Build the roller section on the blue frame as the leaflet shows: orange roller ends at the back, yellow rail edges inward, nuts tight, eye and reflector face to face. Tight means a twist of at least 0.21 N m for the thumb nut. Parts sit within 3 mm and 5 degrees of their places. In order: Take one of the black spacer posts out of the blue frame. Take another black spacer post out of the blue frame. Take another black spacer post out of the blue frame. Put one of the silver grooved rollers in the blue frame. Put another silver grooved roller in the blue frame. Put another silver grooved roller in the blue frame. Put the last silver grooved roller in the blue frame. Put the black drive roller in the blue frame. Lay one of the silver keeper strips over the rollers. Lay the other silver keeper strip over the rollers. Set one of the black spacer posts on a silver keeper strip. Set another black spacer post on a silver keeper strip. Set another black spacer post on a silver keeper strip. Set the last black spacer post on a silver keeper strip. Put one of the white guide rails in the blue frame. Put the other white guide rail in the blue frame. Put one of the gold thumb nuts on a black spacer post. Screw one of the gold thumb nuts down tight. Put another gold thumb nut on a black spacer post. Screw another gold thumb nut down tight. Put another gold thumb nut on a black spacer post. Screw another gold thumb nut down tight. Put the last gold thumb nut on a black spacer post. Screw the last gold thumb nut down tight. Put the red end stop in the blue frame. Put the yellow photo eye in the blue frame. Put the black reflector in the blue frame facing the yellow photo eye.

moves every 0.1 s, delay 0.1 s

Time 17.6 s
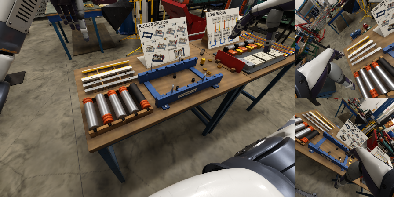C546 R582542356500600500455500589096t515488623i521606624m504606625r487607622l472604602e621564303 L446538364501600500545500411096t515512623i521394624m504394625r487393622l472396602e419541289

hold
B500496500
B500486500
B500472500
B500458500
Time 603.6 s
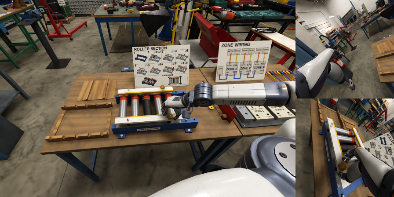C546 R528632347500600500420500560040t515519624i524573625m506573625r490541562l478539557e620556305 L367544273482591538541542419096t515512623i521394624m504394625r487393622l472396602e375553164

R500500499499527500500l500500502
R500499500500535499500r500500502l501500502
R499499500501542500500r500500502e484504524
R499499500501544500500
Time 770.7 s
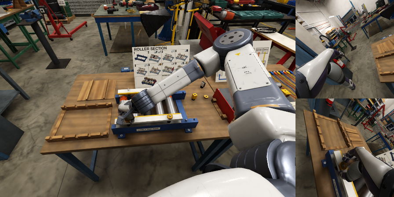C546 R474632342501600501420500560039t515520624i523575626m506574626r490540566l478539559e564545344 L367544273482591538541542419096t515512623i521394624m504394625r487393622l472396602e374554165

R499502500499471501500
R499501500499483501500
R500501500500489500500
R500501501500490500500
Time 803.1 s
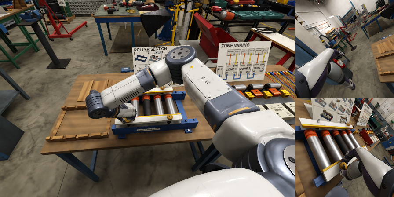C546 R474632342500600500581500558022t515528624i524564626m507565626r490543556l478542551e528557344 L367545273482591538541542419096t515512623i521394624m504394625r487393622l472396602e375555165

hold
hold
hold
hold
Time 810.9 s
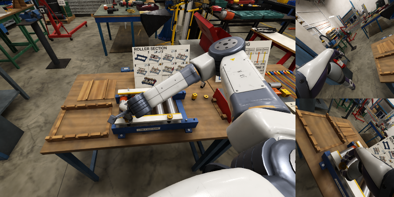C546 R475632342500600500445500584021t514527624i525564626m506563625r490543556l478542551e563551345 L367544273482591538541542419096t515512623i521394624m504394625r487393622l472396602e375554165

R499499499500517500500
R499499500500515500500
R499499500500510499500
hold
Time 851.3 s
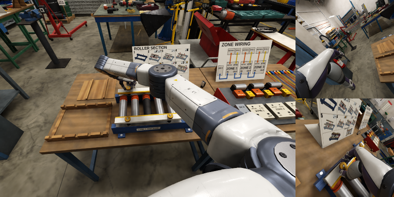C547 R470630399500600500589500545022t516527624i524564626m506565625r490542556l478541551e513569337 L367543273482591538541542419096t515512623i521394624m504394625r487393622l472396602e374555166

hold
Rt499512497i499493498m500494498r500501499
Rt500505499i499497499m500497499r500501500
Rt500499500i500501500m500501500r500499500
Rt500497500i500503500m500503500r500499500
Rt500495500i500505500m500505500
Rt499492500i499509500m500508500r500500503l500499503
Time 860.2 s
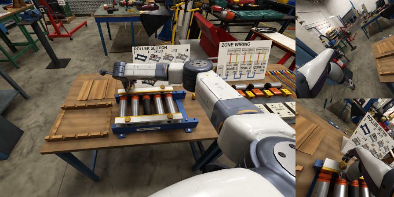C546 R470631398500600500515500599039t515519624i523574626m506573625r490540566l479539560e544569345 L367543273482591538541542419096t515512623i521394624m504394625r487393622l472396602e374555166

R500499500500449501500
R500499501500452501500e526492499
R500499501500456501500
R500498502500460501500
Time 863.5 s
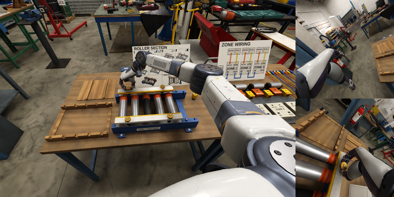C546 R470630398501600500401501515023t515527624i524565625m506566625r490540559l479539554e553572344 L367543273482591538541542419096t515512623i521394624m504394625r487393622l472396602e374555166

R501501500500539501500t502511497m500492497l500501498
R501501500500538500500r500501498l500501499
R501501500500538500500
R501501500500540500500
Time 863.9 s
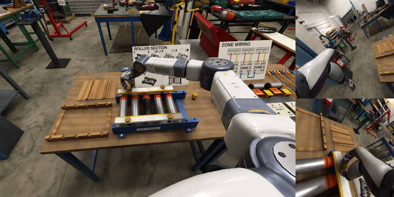C546 R470630398500600500421500561023t516528624i524565625m506567625r490542557l478541551e560567344 L367543273482591538541542419096t515512623i521394624m504394625r487393622l472396602e374555166

R501501499500543500500r499502499l500501499
R501501499500546499500
R501502499500550499500
R501502499500552499500
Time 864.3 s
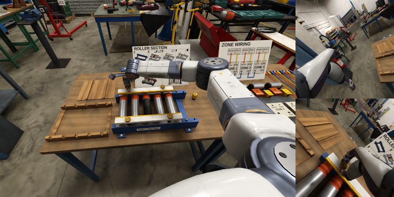C547 R470630398499600499469500595023t516528624i524565626m506566625r490543556l478542551e556567344 L367543273482591538541542419096t515512623i521394624m504394625r487393622l472396602e374555166

R501501499500553499500e454506499
R501501499500553499500
R500501499500554499500
R500501498500551499500
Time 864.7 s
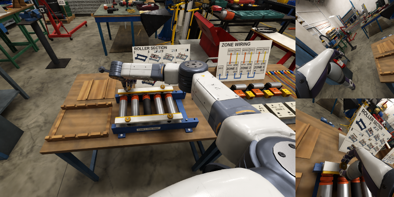C547 R470631398499600500539500592023t516527624i524565625m506566625r490543556l478542551e540569344 L367543273482591538541542419096t515512623i521394624m504394625r487393622l472396602e374555166

R500500498499545499500e448501487
R501500497499537499500
R500500498500527499500t499512497m500494498
R500499498500518499500
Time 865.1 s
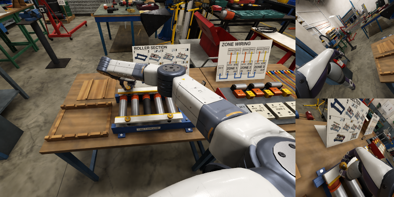C547 R470630398499600500583500555023t517527624i524565625m506565625r490543556l478542551e520570339 L367543273482591538541542419096t515512623i521394624m504394625r487393622l472396602e374555166

R500499498500510499500
hold
hold
hold
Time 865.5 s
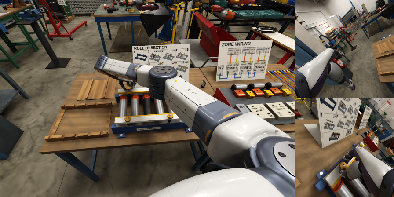C547 R470630398500600501590499544024t516526624i524565626m507566625r490543556l478542551e513570336 L367543273482591538541542419096t515512623i521394624m504394625r487393622l472396602e374555166

Rt499508499i499495499m500496499
Rt500501500i500499500m500499500
Rt500498500i500502500m500502500
R500500498t500496500i500504500m500504500
Rt499494500i500508500m500507500r500499501l500499501
Rt499494500i500508500r500499502l501497503
Rt499497500i500505500r500498506l500499504
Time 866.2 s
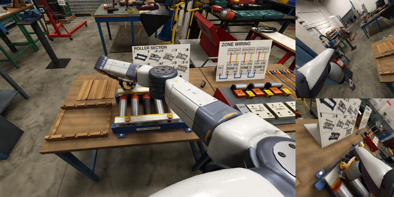C546 R470630398500600500590499545034t516522624i524571626m507571625r490543556l478541551e513570337 L367543273482591538541542419096t515512623i521394624m504394625r487393622l472396602e374555167

Rr500499504l501499503
R500500500500497501500i500499500r500499506l501500506
R500500500500490501500r500499505
R501500501500481500500
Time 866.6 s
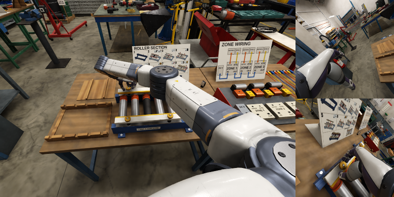C546 R470630398500600500588500547039t515520624i524574626m507573625r490541562l479539557e513570337 L367543273482591538541542419096t515512623i521394624m504394625r487393622l472396602e374555166

R501501500500471500500
R501501500499463500500r500500501e544497514
R501501500499456500500
R500500500500450500500
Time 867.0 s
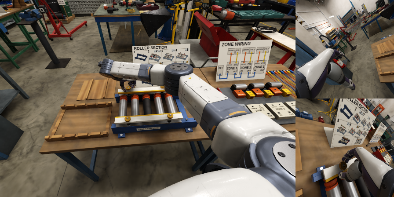C547 R470630398500600500561500579038t515520624i524573626m507573625r490540565l479539559e527570342 L367543273482591538541542419096t515512623i521394624m504394625r487393622l472396602e374555166

R500500499500448500500e553493507
R501500499500447501500
R500499500500448501500
R501500501500448501500e539495499
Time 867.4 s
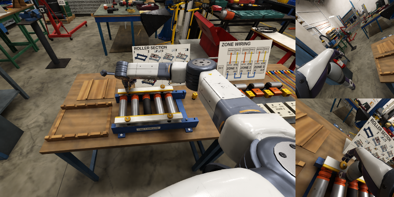C546 R470630398501600500495500600038t515520624i524573626m507573625r490540566l479540559e546568345 L367543273482591538541542419096t515512623i521394624m504394625r487393622l472396602e374555166

R500500501500451501500
R500499502500453501500e520491499
R500500501500458501500
R500499502500462501500
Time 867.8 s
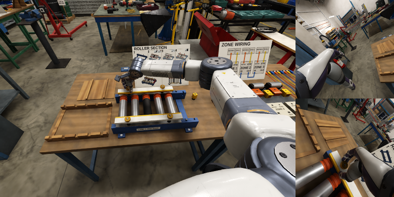C546 R470631397501600500434501575038t515520624i524573626m507573625r490540566l479540559e559566344 L367543273482591538541542419096t515512623i521394624m504394625r487393622l472396602e374555166

R500500501499464501500
R499499502500463501500
R499500501500462500500
R499500500500462500500
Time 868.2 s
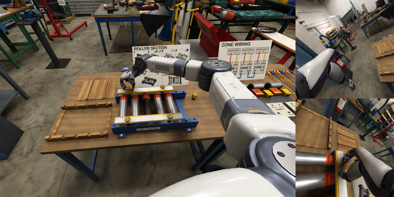C546 R470631398500600500406500534038t515520624i524573626m507573625r490540566l479540559e559568344 L367543273482591538541542419096t515512623i521394624m504394625r487393622l472396602e374555166

R500500500500463500500
R501500501500467500500
R500500501500473500500
R500500501500481500500
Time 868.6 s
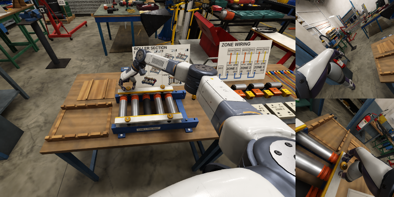C546 R470631398500600500401500487038t515520624i524573626m507573625r490540566l479540559e547573344 L367543273482591538541542419096t515512623i521394624m504394625r487393622l472396602e374555166

R500500500500490500500
hold
hold
Rt500503500i500495500m500496500
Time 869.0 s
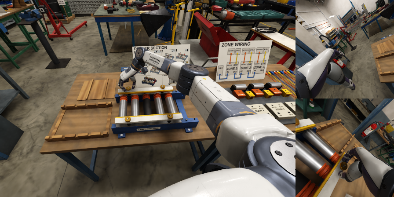C546 R470631398500600500403500475038t515520624i524573626m507573625r490540566l479540559e540572343 L367543273482591538541542419096t515512623i521394624m504394625r487393622l472396602e374555166

Rt500505500i500494500m500495500
Ri500494500m500495500
Rt500504500i500493500m500495500
Rt500504500i500494500m500495500
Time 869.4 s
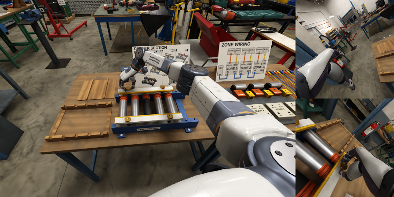C546 R470631398500600500403500475030t515524624i524568626m507569625r490540566l479540559e540572343 L367543273482591538541542419096t515512623i521394624m504394625r487393622l472396602e374555166

Rt500504500i500498500m500499500
Rt500501500
Rt500504499i499494498m500496498
Rt500509498i499491498m499493498r500500497l500500498
Rt501513497i498489497m499490497
Rr500500497l501500497
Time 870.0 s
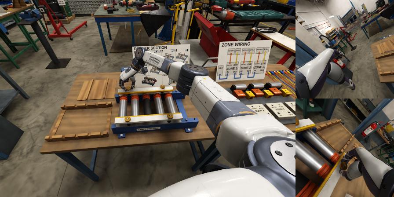C546 R470631398500600500403500475024t515527624i524565626m506567625r490540565l479540559e540572343 L367543273482591538541542419096t515512623i521394624m504394625r487393622l472396602e374555166

R501500501501506500500t501514496i498490497r500500497
R501500501501514500500l501501498
R501500501500524500500r500500497l500500498
R501500501500532500500l500500498
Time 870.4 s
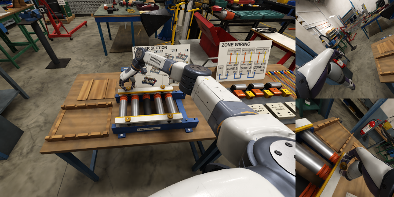C546 R470631398501600500402501483022t515527624i524564626m506565625r490540561l479540556e544573344 L367543273482591538541542419096t515512623i521394624m504394625r487393622l472396602e374555166

R501500501500537500500r500501497l500500498e536492500
R502500500500538501500
R502500500500538501500r500501498l500501498
R502500500500538500500
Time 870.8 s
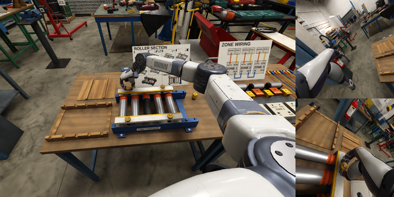C546 R470630398501600500404501529022t515527624i524564626m506566626r490541558l479540553e557570344 L367543273482591538541542419096t515512623i521394624m504394625r487393622l472396602e374555166

R502500500501537500500t501513497r500501498
R502500499501538500500
R502501499500542500500r500501499l500501499
R502501500500546500500
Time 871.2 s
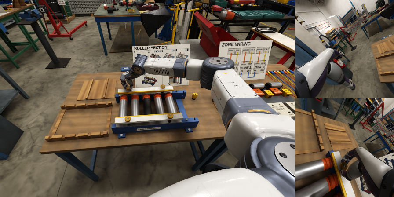C547 R470630398500600500426500567022t515528624i524564626m506566626r490542557l478541552e560566344 L367543273482591538541542419096t515512623i521394624m504394625r487393622l472396602e374555166

R502501500500549499500
R502500499500552499500
R502500499500553499500
R503500499500554499500e452504498
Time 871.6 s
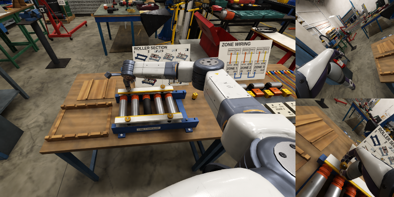C547 R469630398499600500488500599022t516528624i524564626m506566626r490542556l478542551e551568345 L367543273482591538541542419096t515512623i521394624m504394625r487393622l472396602e374555166

R503500499500554499500
R502499499500553499500
R502500498500548499500
R501500498500541499500t498513496r499501499
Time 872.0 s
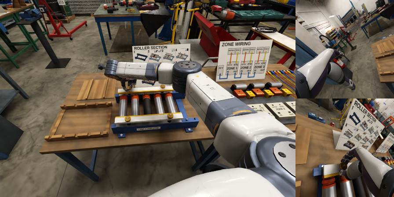C547 R470630398499600500556501583022t517527624i524564626m506565626r490542556l478542551e532570343 L367543273482591538541542419096t515512623i521394624m504394625r487393622l472396602e374555166

R501500497500531499500
R501499497500523499500
R501499497499513499500
R500499497499506500500
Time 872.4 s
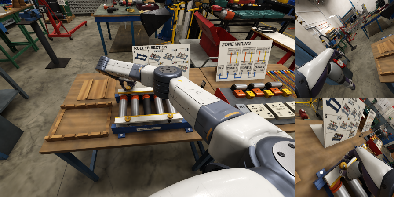C547 R470630398500600501587500550022t516527624i524563626m506565625r489543556l478542551e516571337 L367543273482591538541542419096t515512623i521394624m504394625r487393622l472396602e374555166

hold
hold
hold
Rt499508499i499495499m500496499
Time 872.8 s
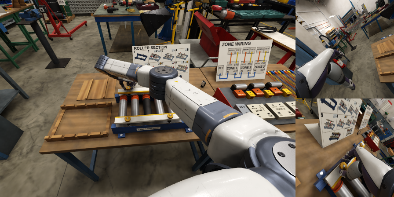C547 R470630398499600500589500545023t515526624i524564626m506565626r489543556l478542551e513570336 L367543273482591538541542419096t515512623i521394624m504394625r487393622l472396602e374555166

Rt500501500i500499500m500499500
Rt500498500i500502500m500502500
Rt500496500i500504500m500504500
R500500498t499492499i500510499m500509499r500499502l500499501
Rt499494500i499510499m500507500r500498504l501498503
Rt500498500i499507499l501498506
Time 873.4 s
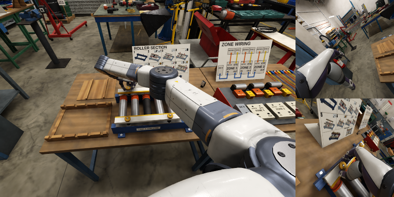C546 R470630398500600500589501545032t516522624i524569626m506569626r489543556l478542551e513571337 L367543273482591538541542419096t515512623i521394624m504394625r487393622l472396602e374555167

Ri499501500r500499506l500500504
R500500500500497500500t500501500l500499503
R500500500500489500500i500498500r500500504l500500502e515497507
R501500500500480500500r501499503
